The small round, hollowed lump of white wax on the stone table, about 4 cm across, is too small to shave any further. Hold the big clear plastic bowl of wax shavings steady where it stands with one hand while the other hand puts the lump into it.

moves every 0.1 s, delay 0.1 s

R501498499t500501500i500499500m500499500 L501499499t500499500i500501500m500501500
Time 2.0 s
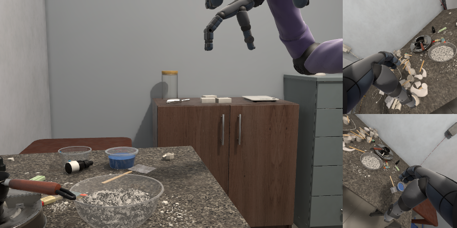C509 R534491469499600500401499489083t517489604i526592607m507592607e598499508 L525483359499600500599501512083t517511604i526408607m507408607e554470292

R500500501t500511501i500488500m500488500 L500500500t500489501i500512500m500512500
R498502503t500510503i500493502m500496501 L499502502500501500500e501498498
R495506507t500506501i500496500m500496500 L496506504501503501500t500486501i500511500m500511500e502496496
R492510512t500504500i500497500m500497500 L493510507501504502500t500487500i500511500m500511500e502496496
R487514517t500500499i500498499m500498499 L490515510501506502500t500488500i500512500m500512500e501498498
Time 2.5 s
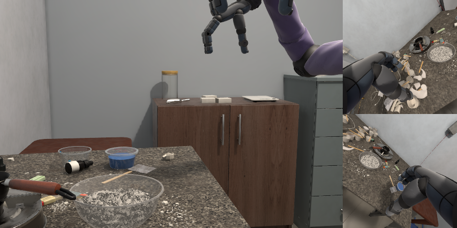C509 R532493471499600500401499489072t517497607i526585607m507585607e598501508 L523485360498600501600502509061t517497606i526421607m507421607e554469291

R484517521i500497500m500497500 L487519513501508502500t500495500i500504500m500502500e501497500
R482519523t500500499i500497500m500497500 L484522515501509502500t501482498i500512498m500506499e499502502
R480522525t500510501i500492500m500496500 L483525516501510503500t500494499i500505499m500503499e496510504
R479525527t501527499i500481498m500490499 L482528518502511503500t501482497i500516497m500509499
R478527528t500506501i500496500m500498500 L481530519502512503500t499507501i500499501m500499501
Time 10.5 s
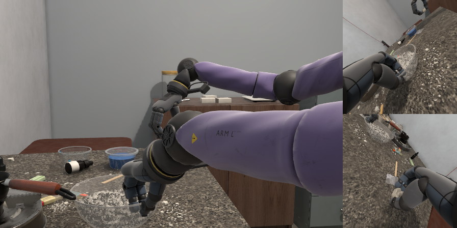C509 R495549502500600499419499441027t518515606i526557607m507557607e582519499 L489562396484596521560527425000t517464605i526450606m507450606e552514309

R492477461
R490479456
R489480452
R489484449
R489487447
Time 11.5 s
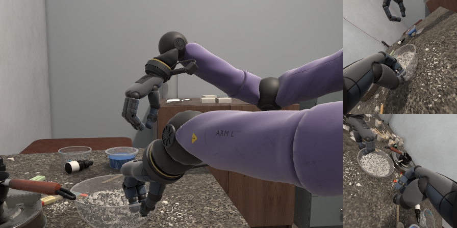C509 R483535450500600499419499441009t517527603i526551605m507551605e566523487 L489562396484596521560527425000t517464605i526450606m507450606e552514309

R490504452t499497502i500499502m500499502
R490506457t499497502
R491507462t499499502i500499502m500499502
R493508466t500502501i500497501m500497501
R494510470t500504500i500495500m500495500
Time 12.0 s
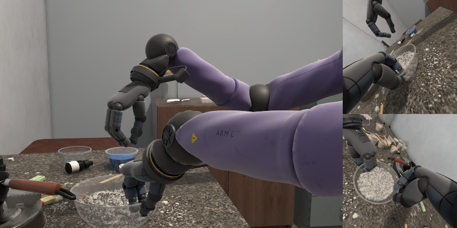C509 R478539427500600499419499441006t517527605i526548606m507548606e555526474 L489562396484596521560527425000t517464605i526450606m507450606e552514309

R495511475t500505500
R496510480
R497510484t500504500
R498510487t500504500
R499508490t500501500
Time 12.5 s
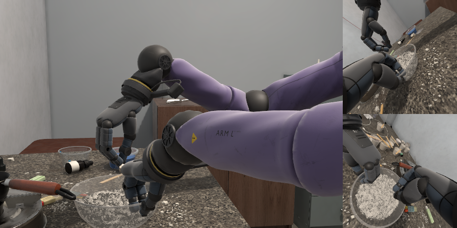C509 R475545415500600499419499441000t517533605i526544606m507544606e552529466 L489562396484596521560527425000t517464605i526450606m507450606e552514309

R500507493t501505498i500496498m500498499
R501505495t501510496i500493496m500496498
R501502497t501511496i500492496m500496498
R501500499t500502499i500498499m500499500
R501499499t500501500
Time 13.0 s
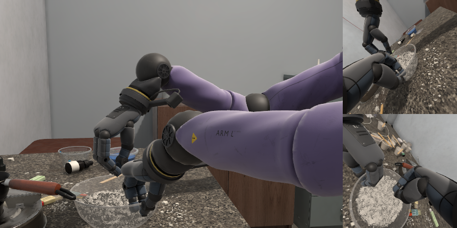C509 R474549413500600499419499441000t517536605i526543606m507543606e552531464 L489562396484596521560527425000t517464605i526450606m507450606e552514309

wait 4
R501498500
hold
hold
R501498501
R501497502501500501500t500498500i500502500m500503501
R500495505501501501500t500487501i500514502m500515502
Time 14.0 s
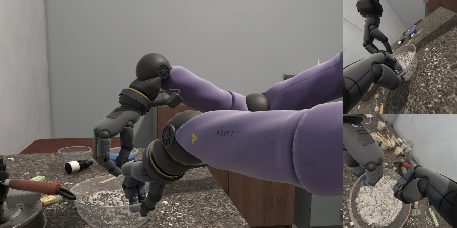C509 R474549413499600499419499441000t517534605i526543606m507543606e552531464 L489562396484596521560527425000t517464605i526450606m507450606e552514309

R500493508t500478501i500520501m500524501
R500492512501501501500t500478500i500523500m500519500
R501493516502502501500i500515499m500515499
R501493522502502501500
R501493527502502501500
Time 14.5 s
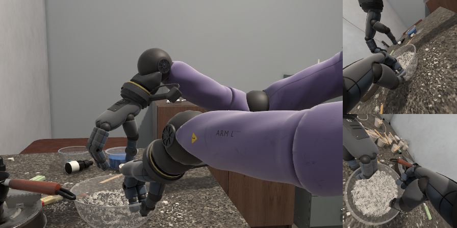C509 R474546420498600502418499443043t517511606i526569607m507569607e552530467 L489562396484596521560527425000t517464605i526450606m507450606e552514309

R501494532503503501500t500499500
R500495535503503501500
R500497539502502501500 Lt500491497
R501498542502503502500
R501501545503503502500
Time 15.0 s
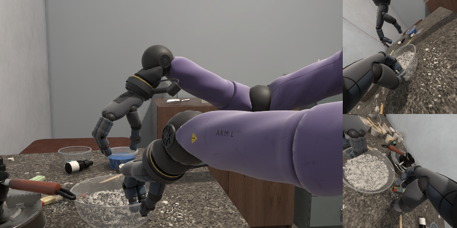C509 R473544439496600506415500447046t516509606i526571607m507571607e557527476 L489562396484596521560527425000t517464605i526450606m507450606e552514309

R500502545503503502500
R500503544503503501500
R501505542503503501500
R501506538503503502500
R500507534502503502500
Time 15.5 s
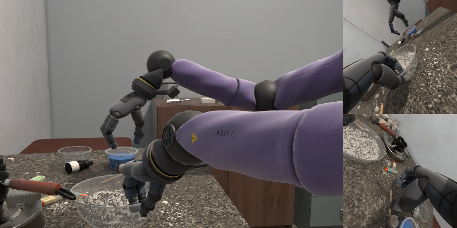C509 R472547463494599511412500452046t516509606i526571607m507571607e563525484 L489562396484596521560527425000t517464605i526450606m507450606e552514309

R500508529502502501500
R500509524502502501500
R500508519502502502500
R501508515502502501500
R501506510502502501500
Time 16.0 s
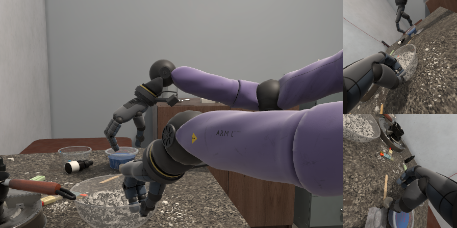C509 R471552477491599514411499455046t516509606i526571607m507571607e566524487 L489562396484596521560527425000t517464605i526450606m507450606e552514309

R500505506
R500503503501501501500
R501501501
R502500500
hold
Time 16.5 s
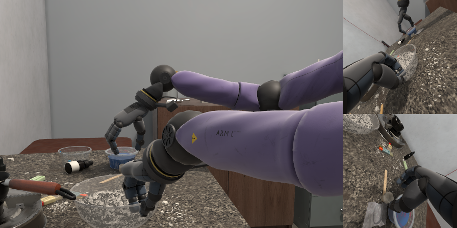C509 R471555480491598516410499457046t516509606i526571607m507571607e567525487 L489562396484596521560527425000t517464605i526450606m507450606e552514309

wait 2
R501499499
R501500500500501500500
R500503500
R500506500501501500500
R501508500501502500500
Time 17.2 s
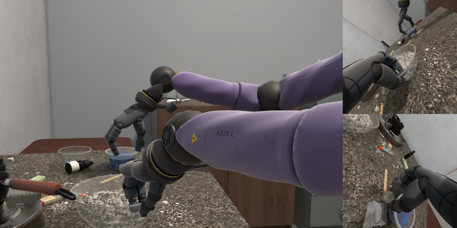C509 R471556481491598516409499458046t516509606i526571607m507571607e567525487 L489562396484596521560527425000t517464605i526450606m507450606e552514309

R501509500500503500500
R500509500
R500509501500502500500
R500509501500503500500
R500510501500503500500
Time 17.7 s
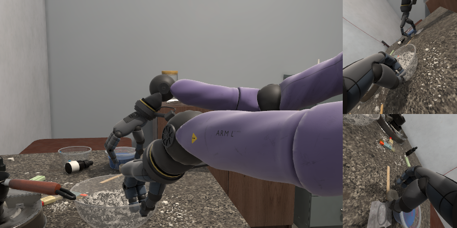C509 R470562481492598517408499461046t516509606i526571607m507571607e567527486 L489562396484596521560527425000t517464605i526450606m507450606e552514309

R500509501500502501500
R501507502500502501500
R501505502500502500500
R501504501500502500500
R500503500
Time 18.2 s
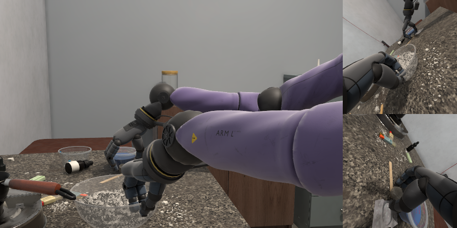C509 R470568483493598517406499465046t516509606i526571607m507571607e567529485 L489562396484596521560527425000t517464605i526450606m507450606e552514309

R501501500
R501499500
hold
hold
hold
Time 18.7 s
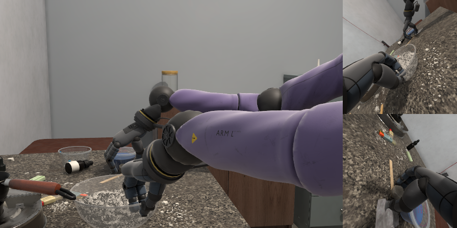C509 R469569483493598517406499466047t517509606i526571607m507571607e567530485 L489562396484596521560527425000t517464605i526450606m507450606e552514309

hold
hold
R502500499t500508500i500493500m500493500
Rt500502500i500498500m500499500
R501500500t501506499i500497499m500498499
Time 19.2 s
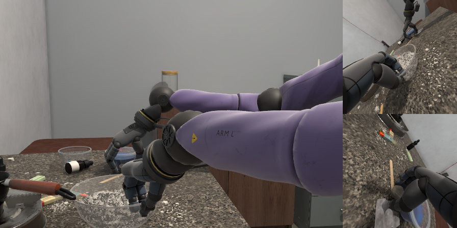C509 R470569483493598517406499466042t516511606i526568607m507568607e567530485 L489562396484596521560527425000t517464605i526450606m507450606e552514309

Rt501506499i500497499m500499499
R501500499
Rt500504500i500496500m500496500
Rt501504501i500496501m500496501
Rt501504501i500496501m500496501
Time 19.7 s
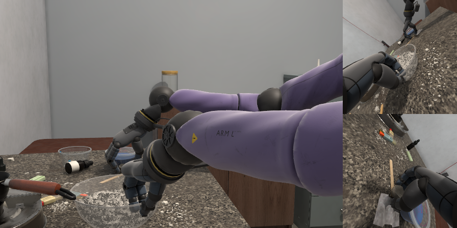C509 R469569483493598517406499466034t516515605i526564606m507564606e567530485 L489562396484596521560527425000t517464605i526450606m507450606e552514309

Ri500495500m500495500
Rt501505500
Rt501504499m500499499
Rt501507499i500496499m500498500
hold
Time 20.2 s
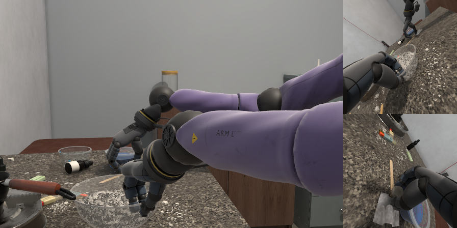C509 R469569483493598517406499466027t516517606i526560606m507560606e567530485 L489562396484596521560527425000t517464605i526450606m507450606e552514309

hold
hold
Rt501507499
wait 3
R501499499
R501498499
R501497498
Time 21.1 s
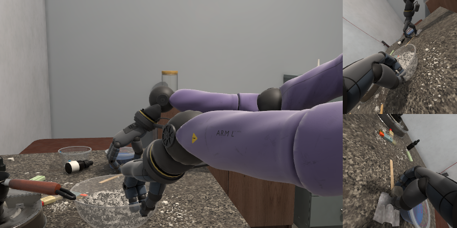C509 R469569483493598517406499466026t516518606i526559607m507559607e567530485 L489562396484596521560527425000t517464605i526450606m507450606e552514309

R502494497
R502492495
R502491493
R502491492e498496501
R503490491
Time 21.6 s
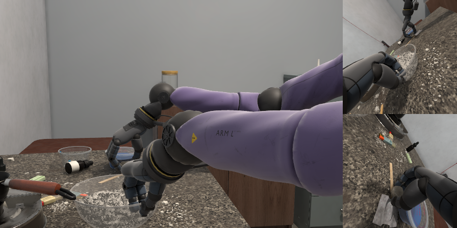C509 R470567481493598517406499466026t516518606i526559607m507559607e567529485 L488562396484596521560527425000t517464605i526450606m507450606e552514309

R503489491
R502489491
R502489492
R502489493
R502492496
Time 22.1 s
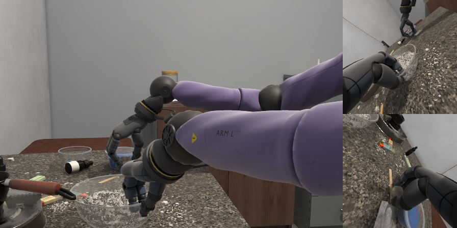C509 R470562477493598517406499466026t516518606i526559607m507559607e568528486 L489562396484596521560527425000t517464605i526450606m507450606e552514309

R501494497
R501496498
hold
hold
R502497499
R502496499
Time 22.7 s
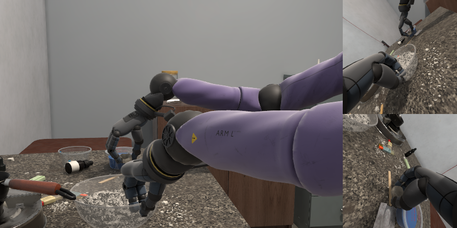C509 R470560476493598517406499466026t516518606i526559607m507559607e568527486 L489562396484596521560527425000t517464605i526450606m507450606e552514309

R501494498
R501492496
R502490493500499499500
R502489492499499499500
R501488490499498500500
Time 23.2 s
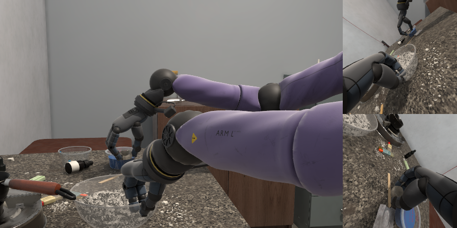C509 R471557474493598517406500465026t516518606i526559607m507559607e567527486 L489562396484596521560527425000t517464605i526450606m507450606e552514309

R502487488499498500500
R502486485499498500500
R502486482499498499500
R503486479499498499500
R503486476499498499500
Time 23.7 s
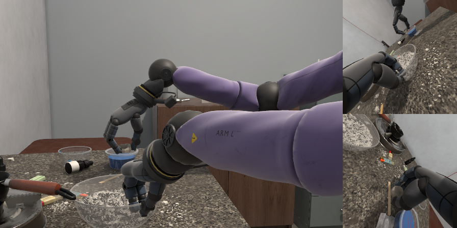C509 R471551466494599515407500462026t516518606i526559607m507559607e565526485 L489562396484596521560527425000t517464605i526450606m507450606e552514309

R503487473499498499500
R502488471498497500500
R502490469498497500500
R502491468498497499500
R503492467498497499500
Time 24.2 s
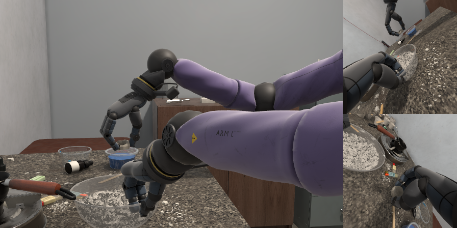C509 R472546451494599511409499458026t516518606i526559607m507559607e562526482 L489562396484596521560526425000t517464605i526450606m507450606e552514309

R503493467499497499500
R503495467499497499500
R502496468498497499500
R503499470498497499500
R503500471498497500500
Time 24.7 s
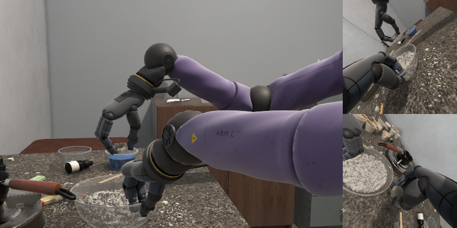C509 R473544434496600508412500453026t516518606i526559607m507559607e556527475 L489562396484596521560527425000t517464605i526450606m507450606e552514309

R502501473498498500500
R502503475498498499500
R502505478498497499500
R502506481499497499500
R502507483499497499500
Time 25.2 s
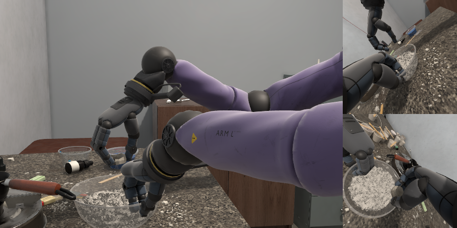C509 R474546421497600505414500448026t516518606i526559607m507559607e553530469 L489562396484596521560527425000t517464605i526450606m507450606e552514309

R502508485498497500500
R502509488498498500500
R502510491499498499500
R502510493499498499500
R502510494499498500500
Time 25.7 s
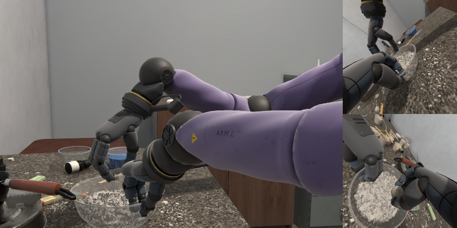C509 R474552415498600502417500445026t516518606i526559607m507559607e553532465 L489562396484596521560527425000t517464605i526450606m507450606e552514309

R501510495499498500500
R501509496499498500500
R501509498499498500500
R501508499
R501506499500499499500
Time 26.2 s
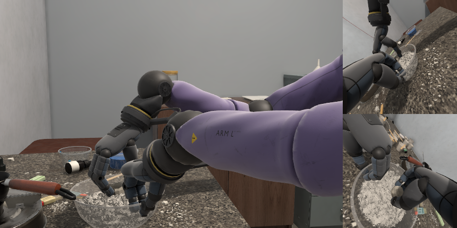C509 R474558413499600500419499442026t516518606i526559607m507559607e554535464 L489562396484596521560527425000t517464605i526450606m507450606e552514309

R501504499
R501502499
R501501499499500500500
R501500499
hold
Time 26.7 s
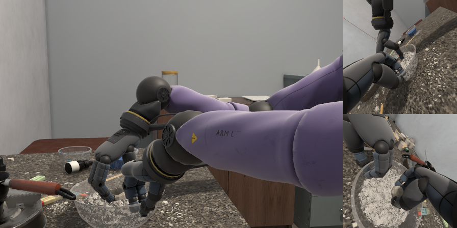C509 R474560413500600499419499441026t516518606i526559607m507559607e554536463 L489562396484596521560527425000t517464605i526450606m507450606e552514309

Lt501490496
hold
hold
hold
hold
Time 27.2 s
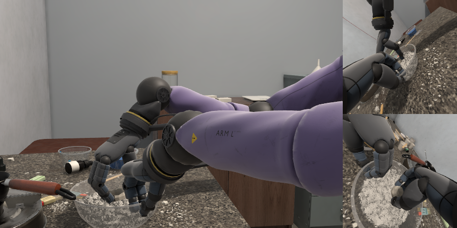C509 R474560413500600499419499441026t516518606i526559607m507559607e554536463 L489562396484596521560527425000t517464605i526450606m507450606e552514309

hold
hold
hold
hold
hold
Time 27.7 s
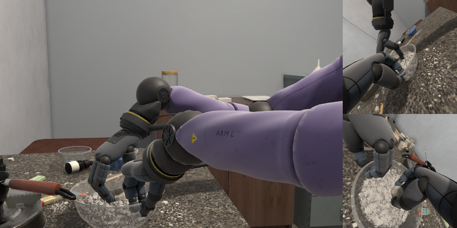C509 R474560413500600499419499441026t516518606i526559607m507559607e554536463 L489562396484596521560527425000t517464605i526450606m507450606e552514309

hold
hold
hold
hold
hold
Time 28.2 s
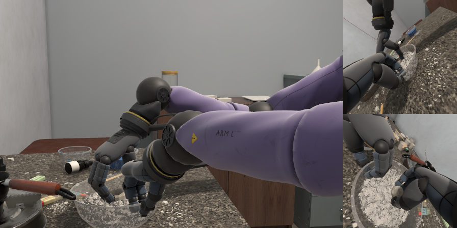C509 R474560413500600499419499441026t516518606i526559607m507559607e554536463 L489562396484596521560527425000t517464605i526450606m507450606e552514309

hold
hold
hold
hold
hold
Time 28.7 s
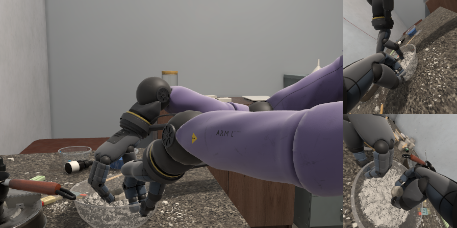C509 R474560413500600499419499441026t516518606i526559607m507559607e554536463 L489562396484596521560527425000t517464605i526450606m507450606e552514309

hold
hold
hold
hold
hold
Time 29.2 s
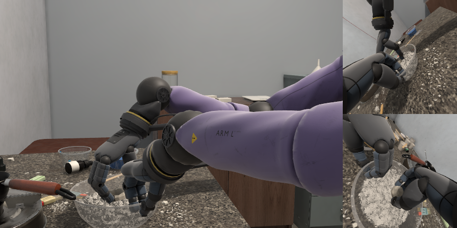C509 R474560413500600499419499441026t516518606i526559607m507559607e554536463 L489562396484596521560527425000t517464605i526450606m507450606e552514309

hold
hold
hold
hold
hold
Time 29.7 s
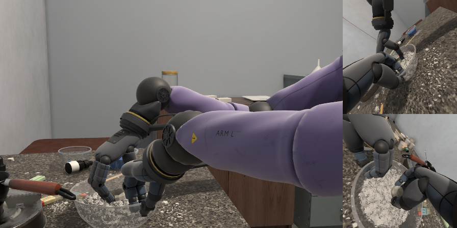C509 R474560413500600499419499441026t516518606i526559607m507559607e554536463 L489562396484596521560527425000t517464605i526450606m507450606e552514309

hold
hold
hold
hold
hold
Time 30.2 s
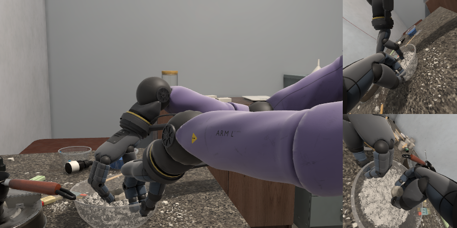C509 R474560413500600499419499441026t516518606i526559607m507559607e554536463 L489562396484596521560527425000t517464605i526450606m507450606e552514309

hold
hold
hold
hold
hold
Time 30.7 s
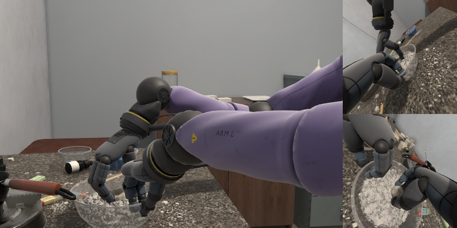C509 R474560413500600499419499441026t516518606i526559607m507559607e554536463 L489562396484596521560527425000t517464605i526450606m507450606e552514309

hold
hold
hold
hold
hold
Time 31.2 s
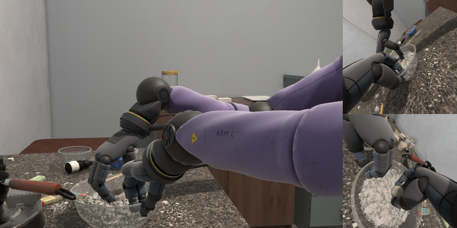C509 R474560413500600499419499441026t516518606i526559607m507559607e554536463 L489562396484596521560527425000t517464605i526450606m507450606e552514309

Ri500496499m500498499
Rt501503500i500499500m500501500
Rt500496500i500506500m500507500
Rt500491500i500511500m500512500
Rt500490500i500511500
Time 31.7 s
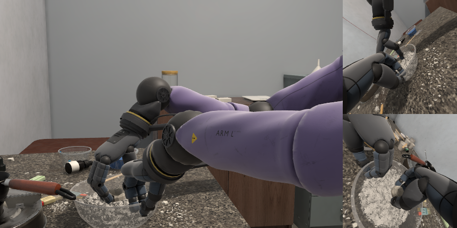C509 R474560413500600499419499441031t517517606i526563607m507563607e554536463 L489562396484596521560527425000t517464605i526450606m507450606e552514309

Rt500493500
Rt500497500
Ri500501500
hold
R501497500
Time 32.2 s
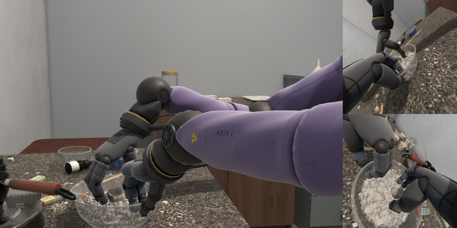C509 R474560413500600499419499441048t516508606i526572607m507572607e554536463 L489562396484596521560527425000t517464605i526450606m507450606e552514309

R501495500
R501491499
R501488499500501501500
R501485500500502500500
R502483501501502500500
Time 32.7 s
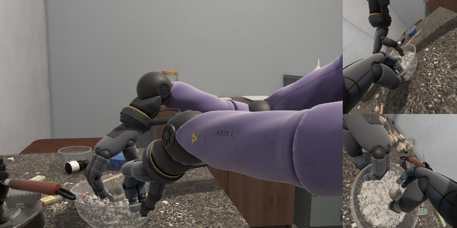C509 R474557413499600499419499442048t516508606i526572607m507572607e554535464 L489562396484596521560527425000t517464605i526450606m507450606e552514309

R502481501501503500500
R502480501500503500500
R501478503500503500500
R502478504500503500500
R503479506500503500500
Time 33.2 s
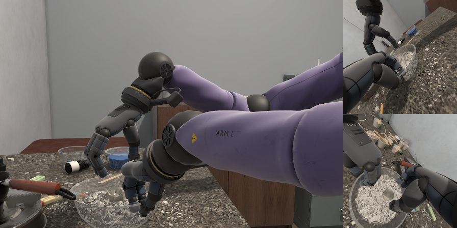C509 R475547414499600500416499446048t516508606i526572607m507572607e552532464 L489562396484596521560527425000t517464605i526450606m507450606e552514309

R504479508500503500500t500496500i500505500m500505500
R505480511500504500500t500484500i500517500m500517500
R506481514500504500500t500481499i500519500m500519500
R508483517500504500500
R509485520500503500500
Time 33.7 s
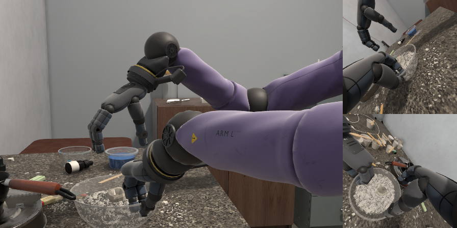C509 R476537420499600499412499452081t516492605i526588607m507588607e552528468 L489562396484596521560527425000t517464605i526450606m507450606e552514309

R511486523500503500500
R512488527500504500500
R514490529500504500500
R515491531501503500500
R516492532501503500500e517493522
